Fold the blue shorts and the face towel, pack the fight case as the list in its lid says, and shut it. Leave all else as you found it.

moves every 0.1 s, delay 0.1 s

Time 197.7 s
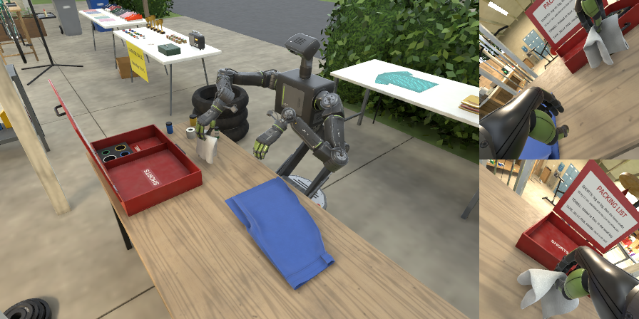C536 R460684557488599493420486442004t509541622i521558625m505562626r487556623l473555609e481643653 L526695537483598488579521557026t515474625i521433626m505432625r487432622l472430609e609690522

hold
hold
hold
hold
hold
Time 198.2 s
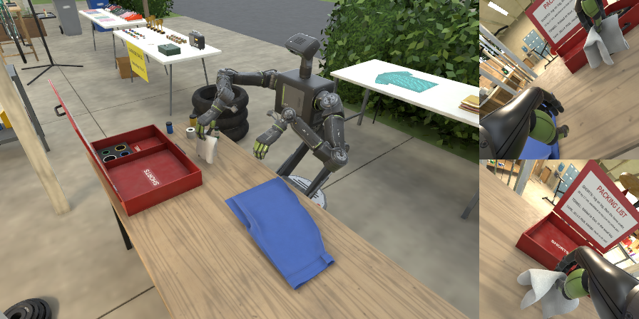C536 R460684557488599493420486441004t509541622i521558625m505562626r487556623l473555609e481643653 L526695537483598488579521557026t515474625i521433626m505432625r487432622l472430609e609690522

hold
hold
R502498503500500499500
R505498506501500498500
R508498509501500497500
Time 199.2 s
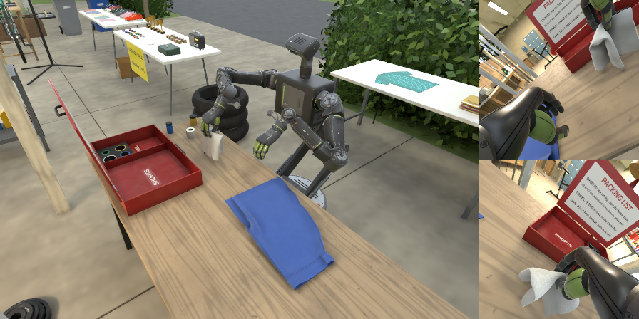C536 R468683565497600498419497441004t509541622i521558625m505562626r488556623l473555609e479641658 L526695537483598488579521557026t515474625i521433626m505432625r487432622l472430609e609690522

R516498516504500494500
R516499515504500494500
R515499515504500495500
R515499515504500495500
R516498516504500494500i499486495
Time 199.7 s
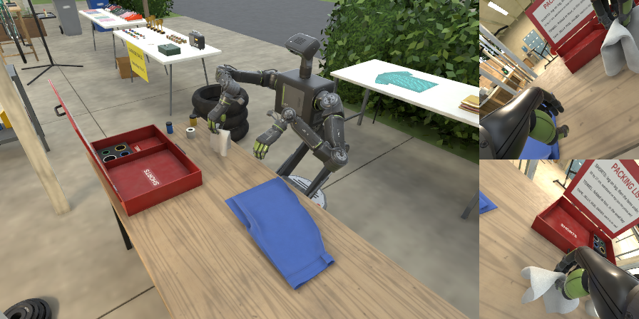C536 R477683573507600505419509442004t509540623i521558625m505561626r488555623l473555609e478640661 L526695537483598488579521557026t515474625i521433626m505432625r487432622l472430609e609690522

R517499516504500494500
R519499516504500494500
R520500516504500493500t509525489l500499500e499498505
R520501516505500493500e500496503
R519501514505500493500r500497499
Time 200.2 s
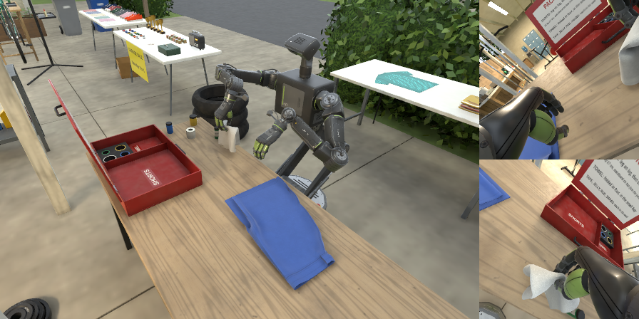C536 R487683582519597513421523443004t509539623i521557625m505561626r488555623l472555609e478639664 L526695537483598488579521557026t515474625i521433626m505432625r487432622l472430609e609690522

R512502509506500493500
R504505503506500492500
R495510496506500491500
R489514492507500491500
R486515491506500493500
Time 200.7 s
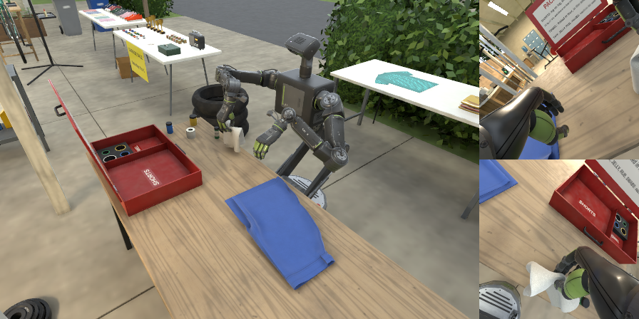C536 R489687583532592522425539446004t509539623i521556625m505560626r487554622l472554609e478641662 L526695537483598488579521557026t515474625i521433626m505432625r487432622l472430609e609690522

R486514491503500495500
R486513491502500496500
R486513490502500497500
R486513490502500498500
R486513491501500498500
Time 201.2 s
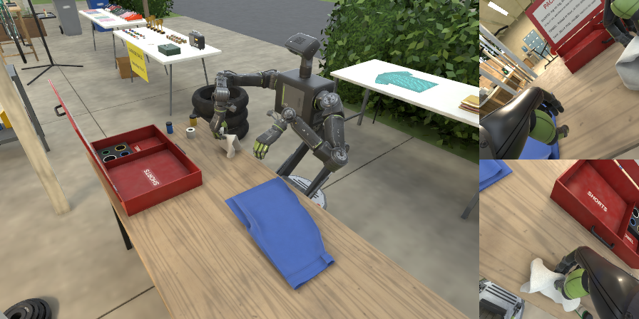C536 R481695577540587529430549449004t509539623i521556625m505560625r487554622l472554609e480647653 L526695537483598488579521557026t515474625i521433626m505432625r487432622l472430609e609690522

R487514492501500499500
R487514492501500499500
R488514492501500499500
R487514492
R488515492500500499500t509527488
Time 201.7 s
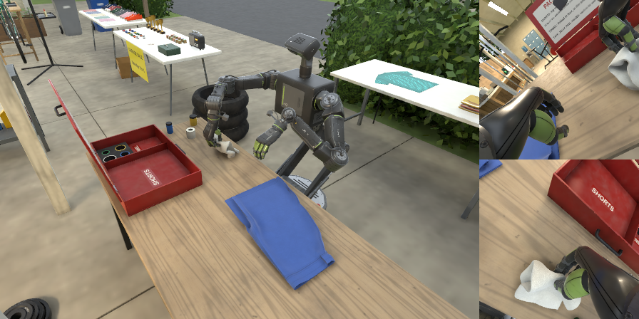C536 R473703572542585530431552450004t509538623i521556625m505560625r487554622l472554609e483652646 L526695537483598488579521557026t515474625i521433626m505432625r487432622l472430609e609690522

R488515492
R489513493501500500500
R491510494
R494507496500500500500
R496504499i499487494
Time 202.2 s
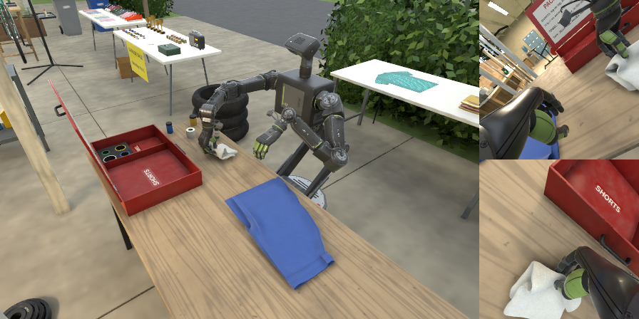C536 R468710568543585531432553450004t509538623i521556625m505560625r487553622l472554609e487656638 L526695537483598488579521557026t515474625i521433626m505432625r487432622l472430609e609690522

R498502500
Ri499487495
hold
hold
R498500500
R496502499m500490496
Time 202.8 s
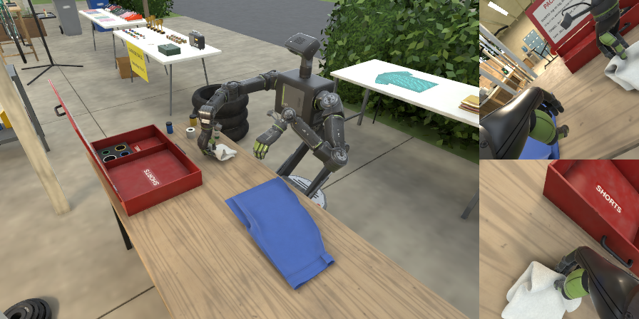C536 R467711567543585531431553450004t510538623i522556625m505560625r487553622l472554609e487656637 L526695537483598488579521557026t515474625i521433626m505432625r487432622l472430609e609690522

R495504498
R496503498
R497501499t507518493i499493497m499495498r500503500l499504500
Rt506500499i499505500m499503500r500509500l498510501
Rt505488501i499513501m499509500r500514500l500512500
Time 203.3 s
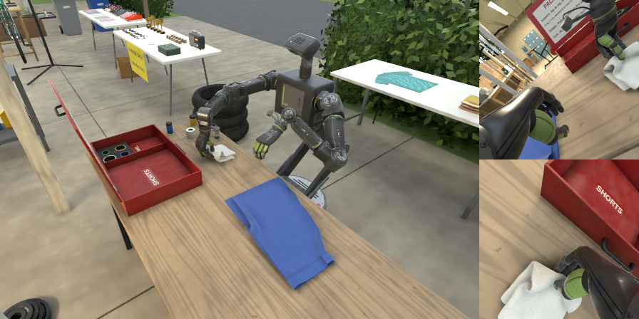C536 R465713565543585531432553450006t510538623i522557625m504561626r487557622l472558609e490657634 L526695537483598488579521557026t515474625i521433626m505432625r487432622l472430609e609690522

R501499502t506486501i499513501m500509500r501511499l501513500
Rt504485501i499511500m500508500r500509499
Rt501493501i500504500m500503500r500504500l501506500
Rt500499500i500500499
Ri500498500m500499500
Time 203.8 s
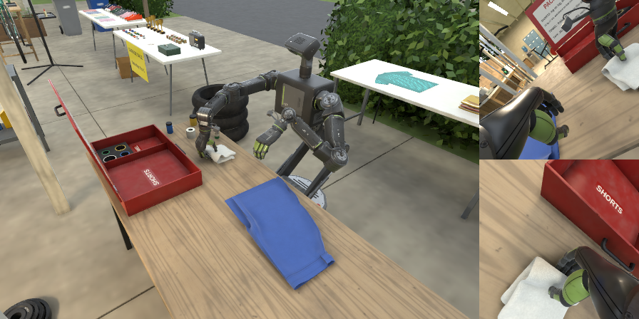C536 R465713566543585531432553450031t515524624i521570625m504570625r488570622l473572610e490657634 L526695537483598488579521557026t515474625i521433626m505432625r487432622l472430609e609690522

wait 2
R498498500499500501500
R496497498498500503500
R493496496497500505500
R491495495496500506500
R491492494495500507500
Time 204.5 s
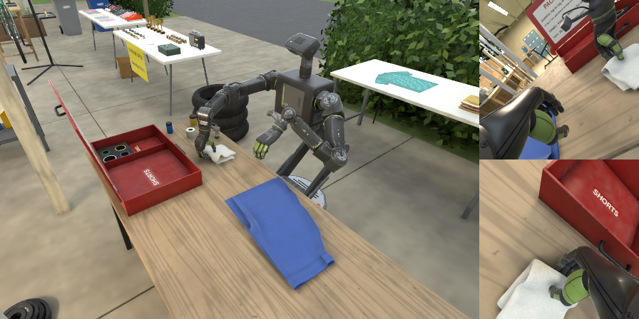C536 R462712564539588528429548448030t515524624i521569626m504569626r488570622l473572610e490656634 L526695537483598488579521557026t515474625i521433626m505432625r487432622l472430609e609690522

R491490494494500508500
R493487494494500509500e495490507
R494485495494500509500
R496482496493500509500
R497482497493500509500
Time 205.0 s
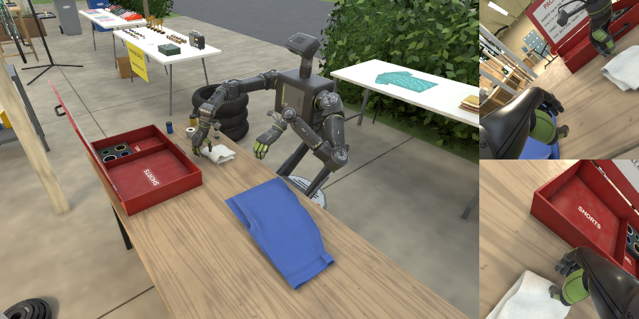C536 R458706559524595519423531444030t515524624i521569626m504569626r488570622l473572610e486652639 L526695537483598488579521557026t515474625i521433626m505432625r487432622l472430609e610690522

R498480497493499508500
R500481498494499507500
R502481498495498507500
R503481498495497506500
R505481497495496505500
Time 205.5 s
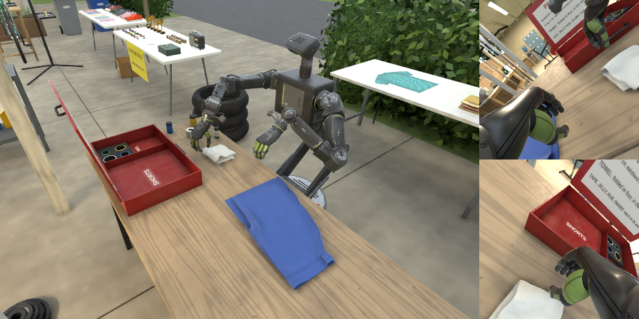C536 R457697557510599508421513440030t515524624i521569626m504569626r488570622l473572610e483647645 L526695537483598488579521557026t515474625i521433626m505432625r487432622l472430609e610690522

R505482496496497505500
R506484496497497505500e501490502
R506486497497497504500
R505489498497498503500
R503492499498499502500
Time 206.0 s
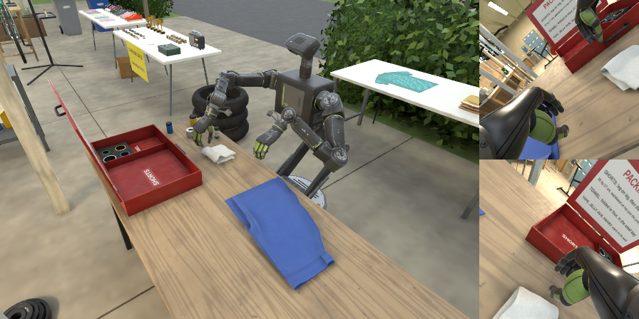C536 R459689554501600501424502435030t515524624i521569626m504569626r488570622l473572610e483643647 L526695537483598488579521557026t515474625i521433626m505432625r487432622l472430609e609690522

hold
hold
hold
B501500502
B503499509
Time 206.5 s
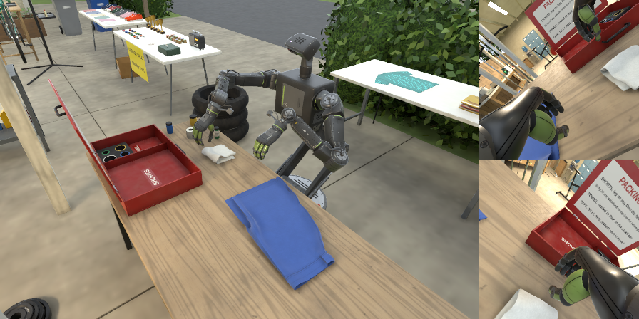C536 R460687554500600500425500434030t515524624i521569626m504569626r488570622l473572610e483643647 L526695537483598488579521558026t515474625i521433626m505432625r487432622l472430609e609690522

B505498519
B508497529
B512496538
B515496547
B517496555
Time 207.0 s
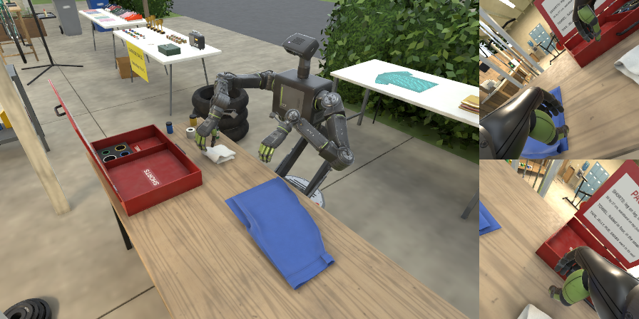C536 R466687537500600500433500426030t515524624i521569626m504569626r488570622l473572610e478643632 L534695528485598486572521567026t515474625i521433626m505432625r487432622l472430609e619690523

B519495562
R501498501 B520494568
B522494573
B523494576
B524493579
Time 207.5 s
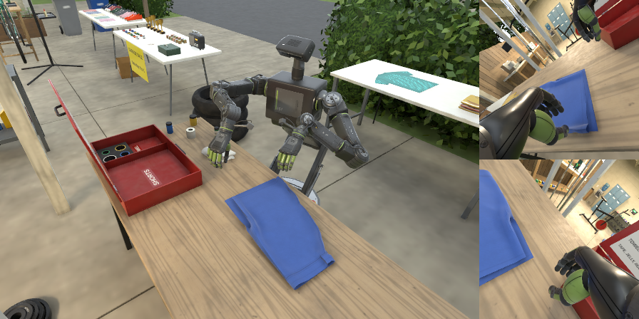C536 R487687502500600500455500411030t515524624i521569626m504569626r488570622l473572610e475643597 L555695512489598482552521583026t515474625i521433626m505432625r487432622l472430609e639690528

B525493580
B525494580
B524494580
B523494577
B522494573
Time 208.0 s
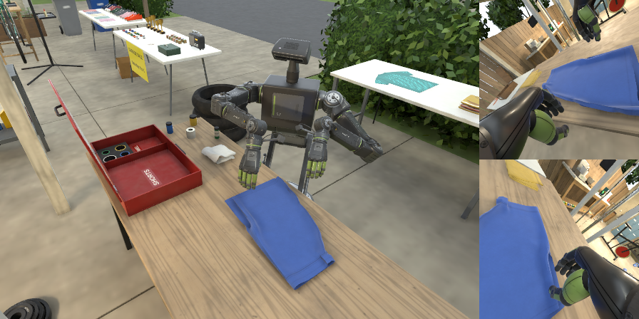C536 R522688471500600500483500401030t515524624i521569626m504569626r488570622l473572610e481643558 L584695500495598480525521595026t515474625i521433626m505432625r487432622l472430609e658690541

B521494567
B519495562
B516495554
B514496547
B511497538
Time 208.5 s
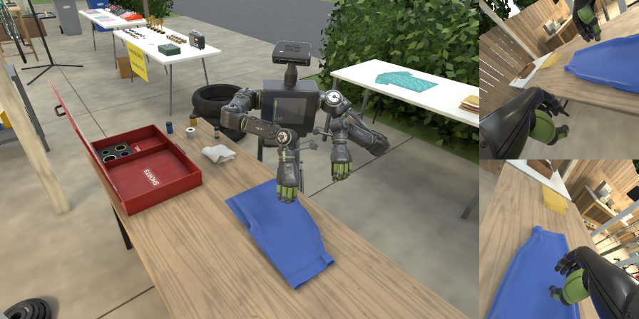C536 R550688456499600500504500400030t515524624i521569626m504569626r488570622l473572610e491643536 L605695497499598479505521598026t515474625i521433626m505432625r487432622l472430609e669690552

B508497528
B506498518
B503499508
hold
hold
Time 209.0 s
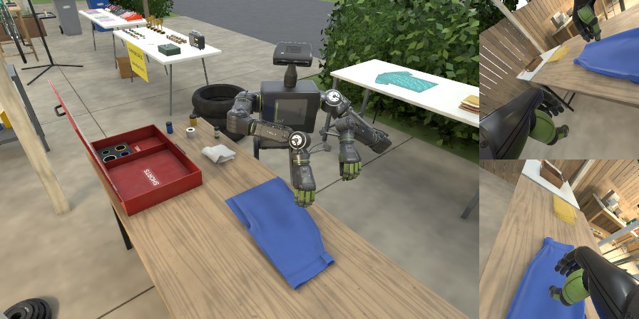C536 R561688452499600500511500401030t515524624i521569626m504569626r488570622l473572610e498643525 L613695497501598479498521598026t515474625i521433626m505432625r487432622l472430609e673690558

hold
hold
hold
hold
hold
R495499501500499500500t500491500i500510500m500509500r500510500l500509500 L495499499500499500500t500509500i500491500m499491500r500491500l500491500
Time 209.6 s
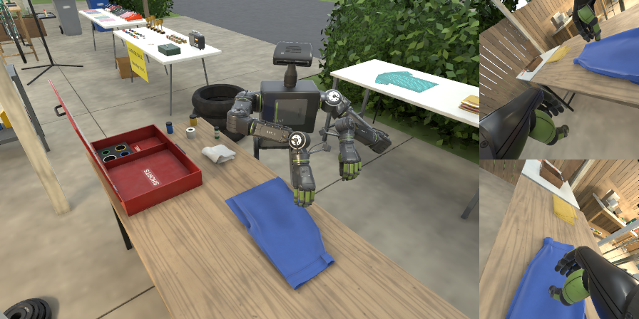C536 R561688452500600500511500401030t515524624i521569626m504569626r488570622l473572610e498643525 L613695497501598479498521598026t515474625i521433626m505432625r487432622l472430609e673690558

R490500499500498500500t500485500i500515500m500515500r500513500l500513500 L490499497501498500500t500517500i500483500m499484500r500484500l501485500
R484501498500496499500r500513500 L484499493501497500500r500485500
R479502497500494499500r500508500l500506499 L479499490502496501500m500491500
R473504497500493499500l500503499 L474500489502495501500l500496500
R471506496500492499500 L471501487502494501500
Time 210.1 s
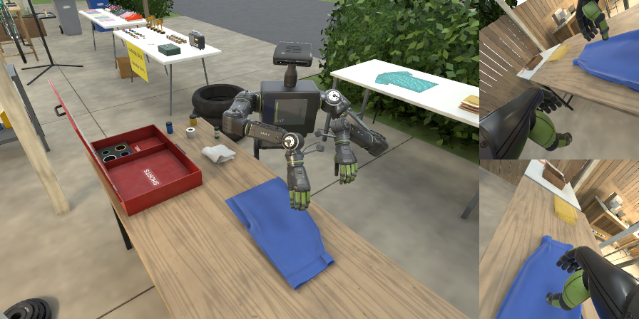C536 R555688451500600500517500401058t515510624i521583626m504584626r487583622l473585610e492644526 L607695494500598481493519598058t515489625i521417626m504417625r487416622l473416609e666691551

R471507496500491498500 L470501486502493501500
R473507497500491498500 L470502487502493502500
R474508498500491499500 L471503487502493502500
R476508498500492499500e485507505 L472504487503493502500
R477510497500492499500 L472504488503494501500
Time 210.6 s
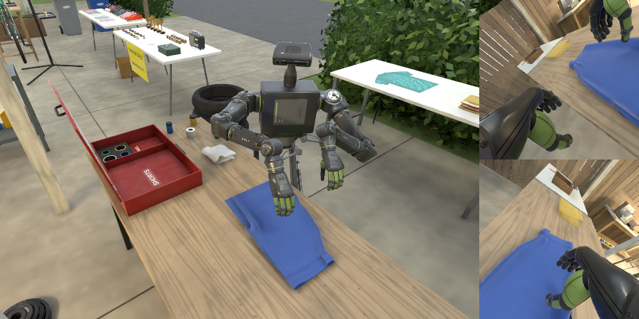C536 R539693449503600501534500406060t515509624i521584626m504584626r487585622l473587609e478651529 L589697486499599486479513597060t515491625i521416626m504416625r487416622l473413609e644691538

R478510498500491499500 L472505488502494501500
R479511499500491499500 L472505488502493502500e472492489
R480511499500492499500 L473506489502493502500e478485488
R482512499501492499500 L474506489502494502500e481480488
R483512500501492499500 L474508489502494502500e480479489
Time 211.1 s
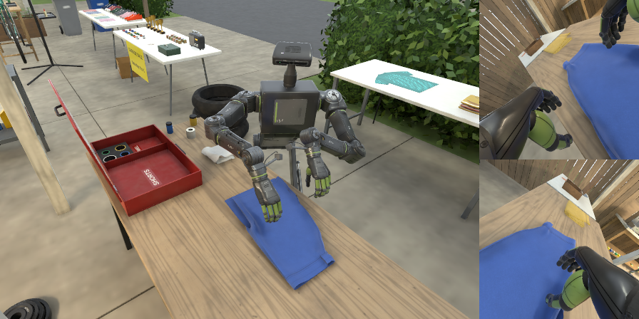C536 R529699447504600501547499412060t515509624i521584626m504584626r487585622l473587609e473655531 L575701480498600491468508594060t515491625i521416626m504416625r487416622l473413609e632687533

R485514500500493499500 L474510489501493502500e480480491
R486516500500494499500 L475513490501493502500e478484493
R489515501500494500500 L479513492501494502500e478491496
R492512501500495500500 L483511494501495502500
R495508501500497500500 L488508496500497501500
